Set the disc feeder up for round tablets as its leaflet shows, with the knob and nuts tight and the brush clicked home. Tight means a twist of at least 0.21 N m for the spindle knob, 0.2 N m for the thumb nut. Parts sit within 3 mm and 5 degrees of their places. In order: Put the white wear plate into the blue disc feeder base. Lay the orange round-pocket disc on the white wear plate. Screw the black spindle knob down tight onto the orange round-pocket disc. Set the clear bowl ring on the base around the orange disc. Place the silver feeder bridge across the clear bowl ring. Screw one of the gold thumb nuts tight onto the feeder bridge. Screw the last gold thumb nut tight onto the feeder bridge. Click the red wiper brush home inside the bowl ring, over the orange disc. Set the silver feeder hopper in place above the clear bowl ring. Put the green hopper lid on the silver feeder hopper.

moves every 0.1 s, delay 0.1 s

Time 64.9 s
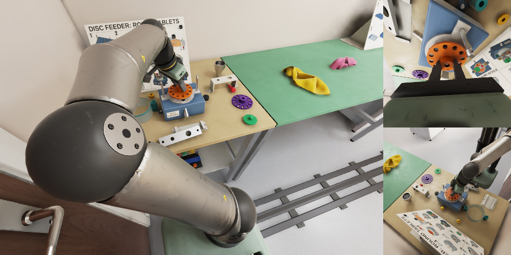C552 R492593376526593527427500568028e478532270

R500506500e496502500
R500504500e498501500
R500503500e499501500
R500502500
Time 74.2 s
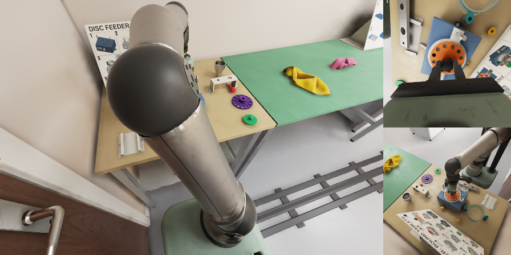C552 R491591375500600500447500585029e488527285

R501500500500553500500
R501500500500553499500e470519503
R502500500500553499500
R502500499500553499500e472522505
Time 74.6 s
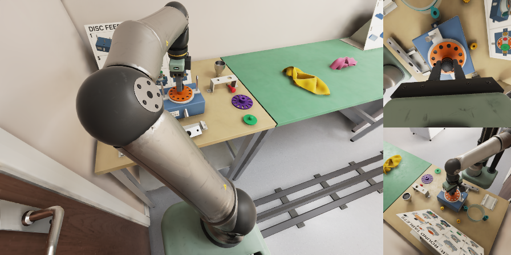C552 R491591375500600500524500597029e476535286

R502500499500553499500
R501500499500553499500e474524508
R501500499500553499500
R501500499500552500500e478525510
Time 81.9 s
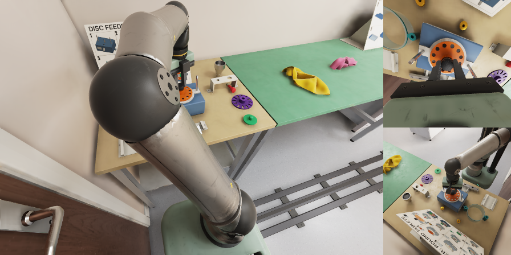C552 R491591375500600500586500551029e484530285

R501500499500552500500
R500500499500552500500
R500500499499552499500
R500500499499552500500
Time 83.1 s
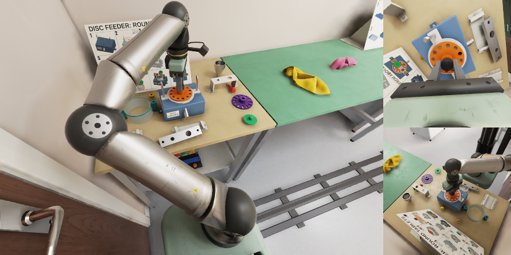C552 R491591375500600500471500404029e459554294

R500501500500540500500e502496498
R500501500499519500500
hold
hold
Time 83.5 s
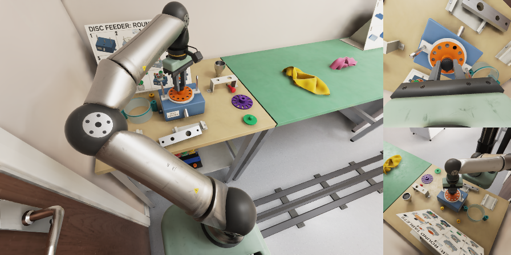C552 R491591375500600500439500421029e459553293

R500500500500500500511
hold
hold
hold
R500500500500496500500
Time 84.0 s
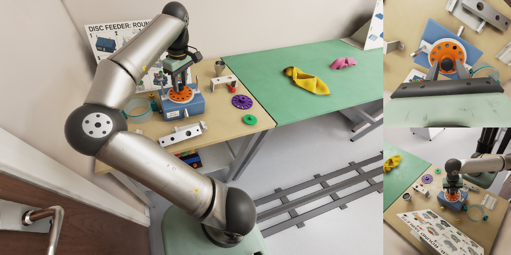C552 R491591375500600500439500421040e459553293

R500500500500478500500
R500500500500458500500
R500500500500450500500
R500500500500448500500
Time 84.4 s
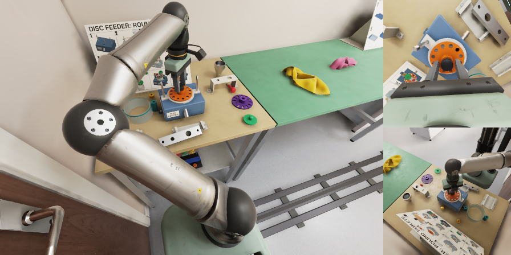C552 R491591375500600500477500403040e465546290

R500500500500448500500
R500499500500448500500e522480493
R500500500500448500500
R500500500500448500500
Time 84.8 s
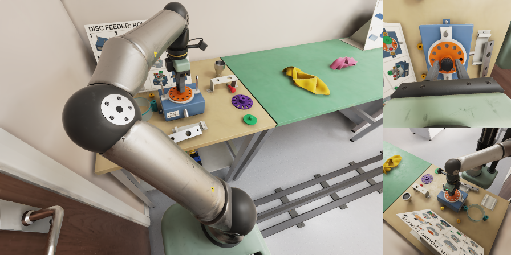C552 R491591375500600500554500416040e475536286

R500499499500448500500
R499499500500448500500
R500500500500449500500
R501500500500449500500
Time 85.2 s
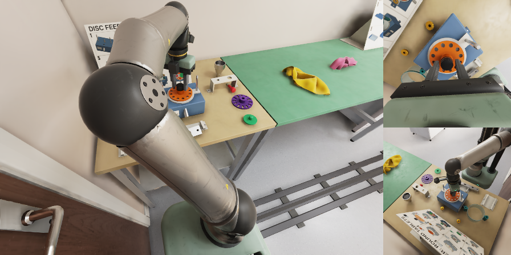C552 R491591375500600500598500480040e487528285

R500500500500448500500
R500500500500448500500
R500500500500448500500
R500500500500448500500
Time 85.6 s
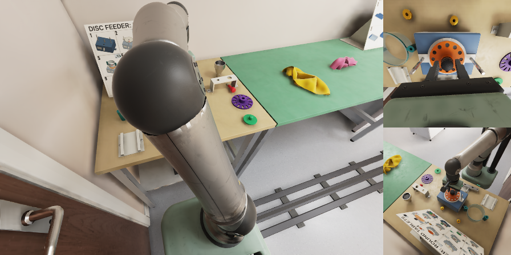C552 R491591375500600500583500556040e497523285

R500500500500448500500
R500499500500448500500e517494503
R500500500500448500500
R500500500500448500500
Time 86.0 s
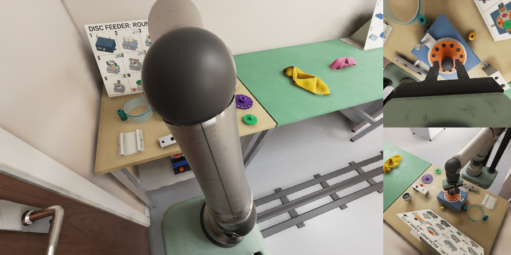C552 R491591375500600500518500598040e504521287

R500500500500448500500
R500500500500448500500
R500500500500448500500e500500500
R500500500500448500500
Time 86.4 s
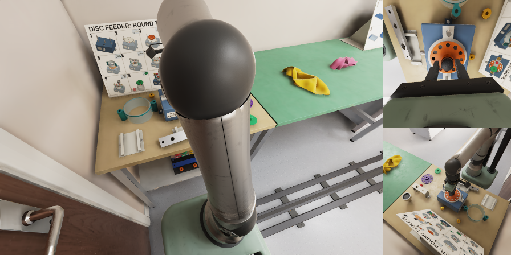C552 R491591375500600500442500581040e506521287

R499500500500448500500
R501500500500452500500
R500500500500470500500
hold
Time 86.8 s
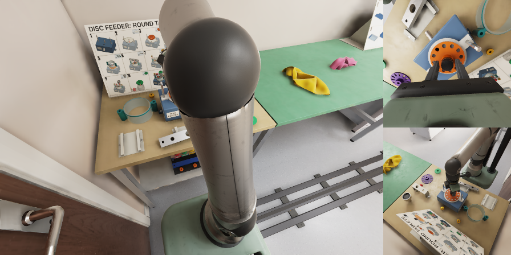C552 R491591375500600500402500522040e508520287

hold
hold
R500500500500500500460
hold
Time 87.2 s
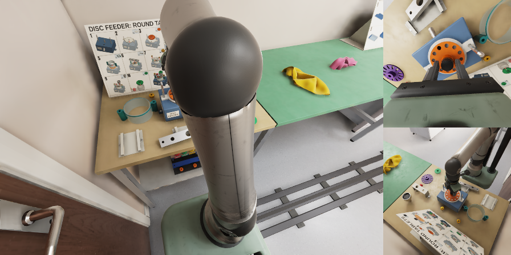C552 R491591375500600500402500519029e508520287

hold
hold
R500500500500512500500
R500500500500533500500
R500500500500547500500e493502499
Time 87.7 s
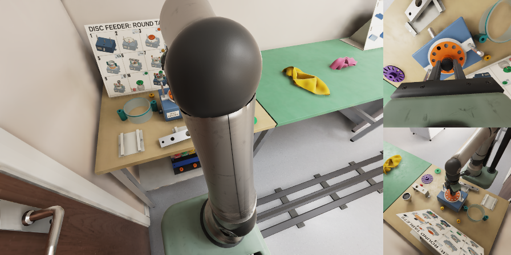C552 R491591375500600500405500533029e507521287

R500500500500552500500
R500500500500553500500
R500500500500552500500e489503498
R501500500500552500500
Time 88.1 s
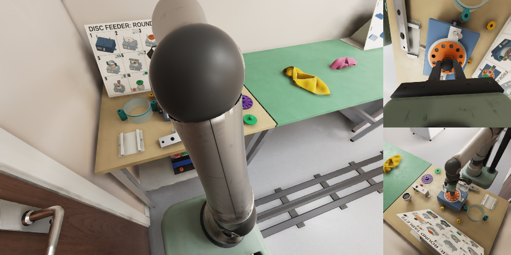C552 R491591375500600500456500590029e502522286

R501500500500552500500
R501500500500552499500
R501500499500552499500e480508498
R501500499500552499500
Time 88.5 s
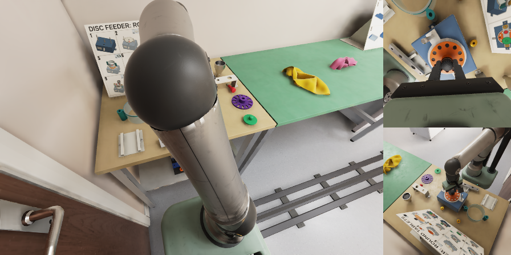C552 R491591375500600500534500594029e494525285

R501501499500552499500
R501501499500552499500
R501501499500552499500
R501501499500552499500
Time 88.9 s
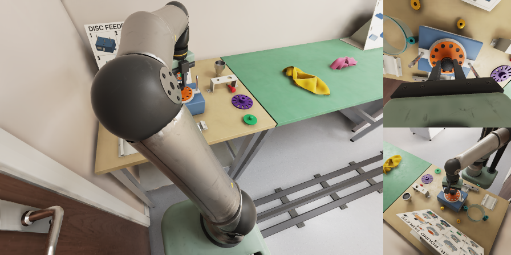C552 R491591375500600500591500542029e483530285

R501501499500552499500
R500501499500552499500
R500501499499552499500
R500501499499552500500
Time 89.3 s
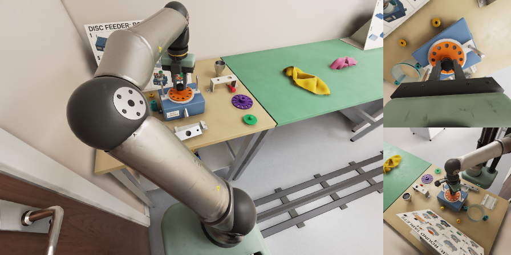C552 R491591375500600500593500464029e471539287

R500501499500552500500e475525509
R500501499500552499500
R500501499500552499500
R500501499500552500500
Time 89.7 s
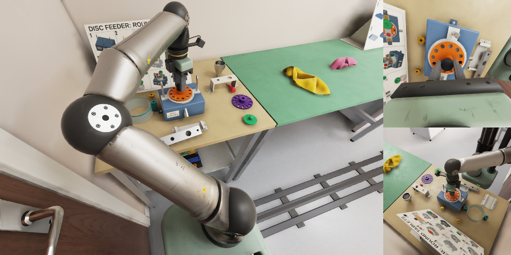C552 R491591375500600500540500408029e462549291

R500501499500552500500
R500501499500552500500e492512506
R500501499500552500500e499501501
R500501500500541500500
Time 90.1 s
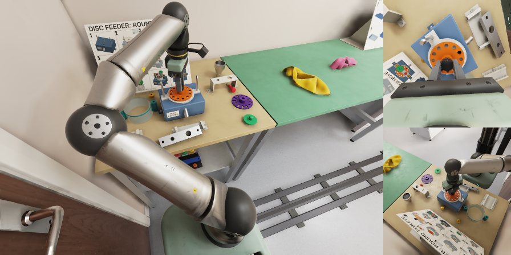C552 R491591375500600500462500407029e458554294

R500501500500519500500
R500501500500505500500
hold
hold
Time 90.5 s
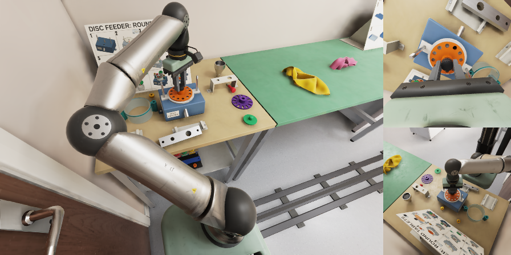C552 R491591375500600500438500421029e457556294

R500501500500499500511
hold
hold
hold
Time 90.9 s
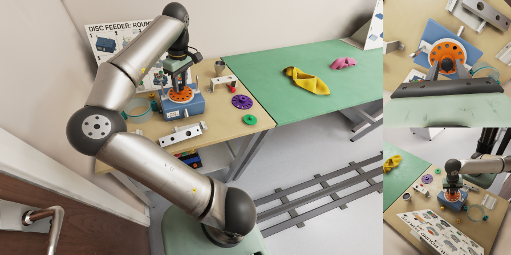C552 R491592375500600500439500421040e458556294

R500500500500488500500
R500500500500467500500
R500499500500453500500
R500499500500449500500
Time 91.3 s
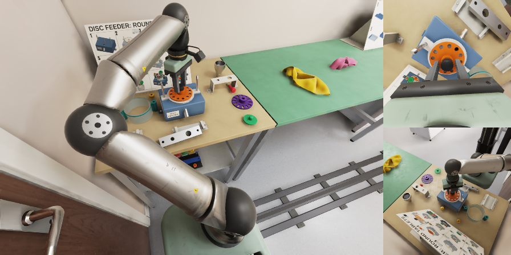C552 R491592375500600500468500405040e462549291

R500500500500448500500
R500500499500448500500e520478491
R500500500500448500500
R500500500500448500500
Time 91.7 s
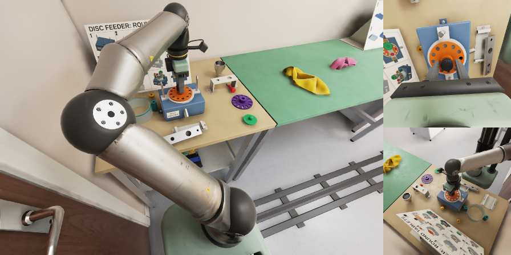C552 R491592375500600500545500411040e471539287

R500499500500448500500
R499499500500448500500
R500500500500448500500
R500500500500448500500
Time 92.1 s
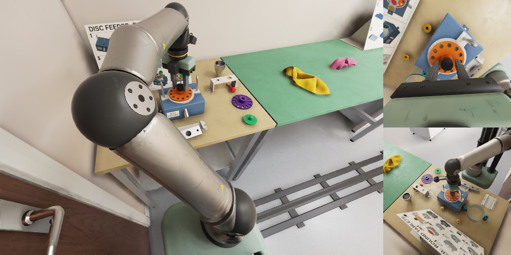C552 R491592375500600500595500470040e483530285

R500500500500448500500
R500499500500448500500
R500499500500448500500
R500500500500448500500
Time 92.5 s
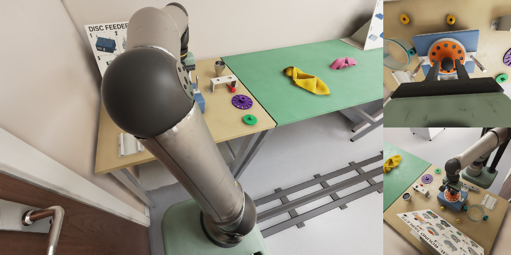C552 R491592375500600500588500548040e495524285

R500500500500449500500
R500500500500449500500
R500500500500448500500
R500500500500448500500
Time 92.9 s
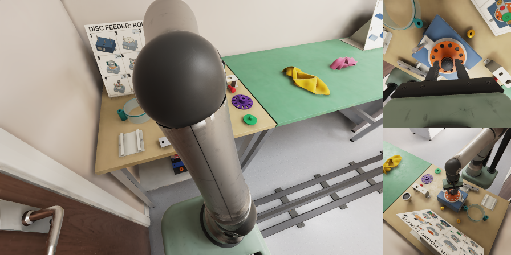C552 R491592375500600500528500596040e502522286

R500500500500448500500e515496503
R500500500500448500500
R501500500500448500500e504499501
R499500500500448500500
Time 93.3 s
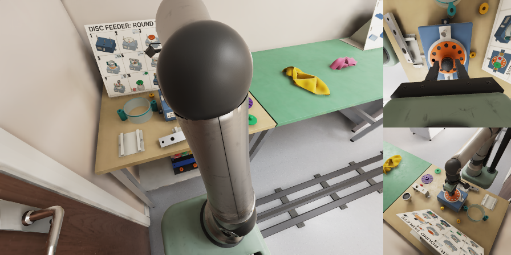C552 R491592375500600500451500587040e506521287

R499500500500448500500e500500500
R501500500500448500500
R500500500500460500500
R500500500500481500500
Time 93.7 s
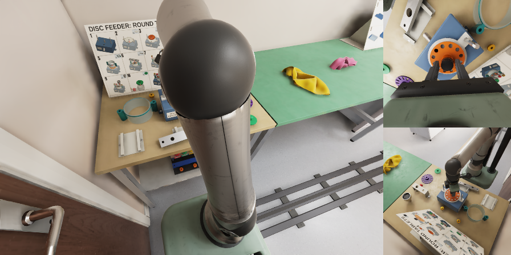C552 R491592375500600500404500528040e507520287

hold
R500500500
hold
hold
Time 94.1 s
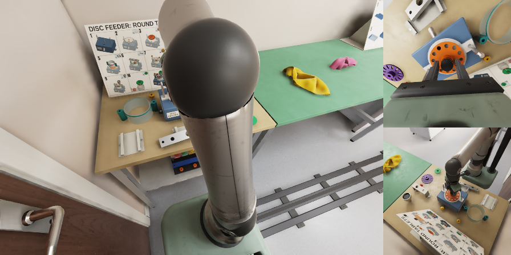C552 R491592375500600500402500519040e507520287

R500500500500500500460
hold
hold
hold
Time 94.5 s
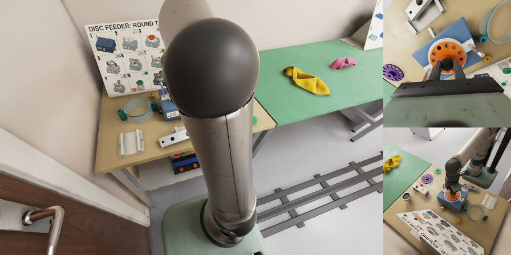C552 R491592375500600500402500519029e507520287

R500500500500504500500
R500500500500522500500
R500500500500542500500
R500500500500551500500e492502499
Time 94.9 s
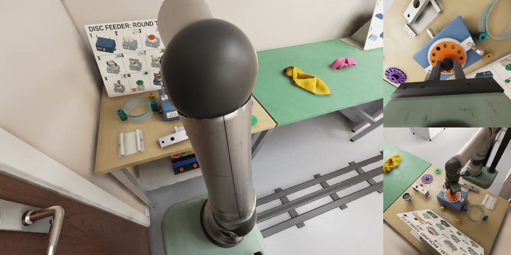C552 R491592375500600500409500541029e505521287

R500501500500552500500
R500501500500552500500
R500501500500552500500
R501501500500552500500
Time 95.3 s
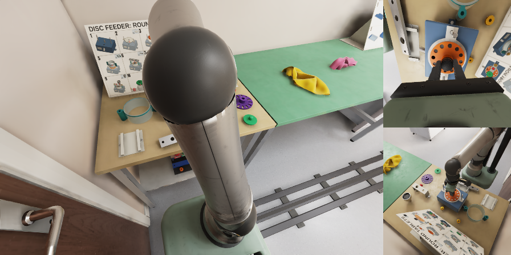C552 R491592375500600500465500594029e499523286

R501501500500552500500e483506497
R501501499500552499500
R501501499500552499500
R501501499500553499500
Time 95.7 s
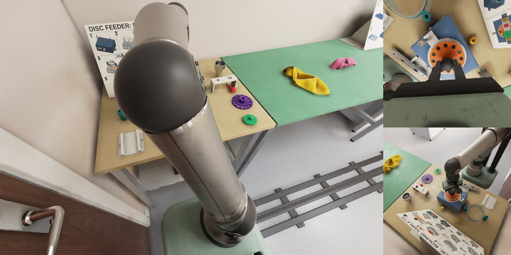C552 R491592375500600500543500590029e490526285

R501501499500552499500
R501501499500552499500
R501501499500552499500
R501501499500552499500
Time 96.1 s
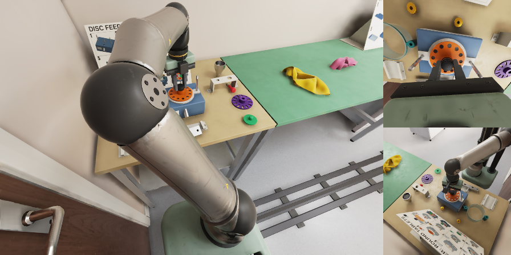C552 R491592375500600500595500532029e478533286

R500501499500552499500
R500501499500552499500
R500501499500552499500e474525508
R500501499500552500500
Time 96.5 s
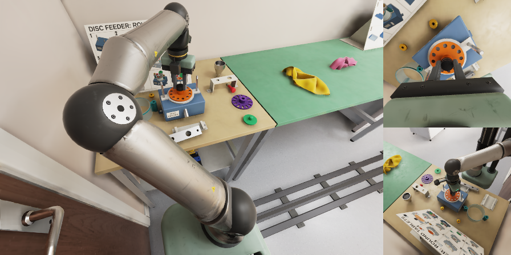C552 R491592375500600500589500455029e467543288

R500501499500553500500
R500501499499552500500e480526512
R500501499499552500500
R500501499500552499500e491514506
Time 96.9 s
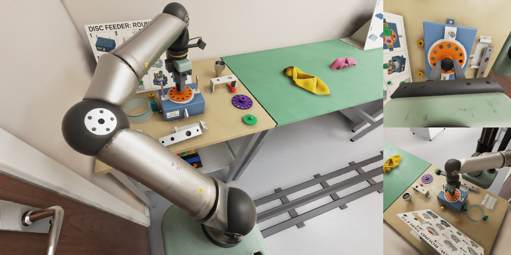C552 R491592375500600500530500405029e459553293

R500501499500552499500e495507503
R500501499500552500500e497504502
R500501500500549500500e502498499
R500501500500530500500
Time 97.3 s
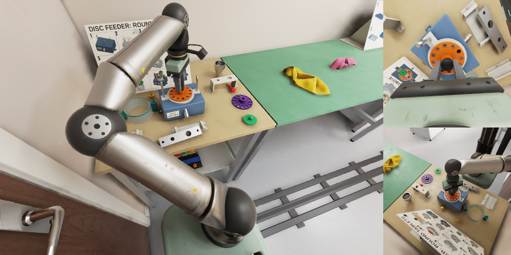C552 R491592375500600500446500416029e458554294

R500501500500510500500
Re501497499
hold
hold
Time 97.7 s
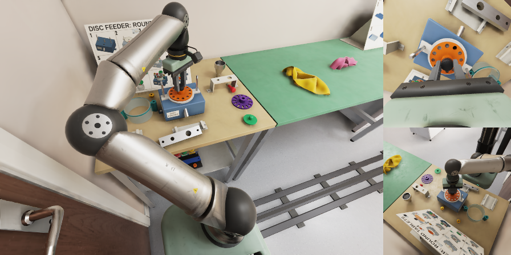C552 R491592375500600500438500421029e459554294

R500501500500500500511
hold
hold
hold
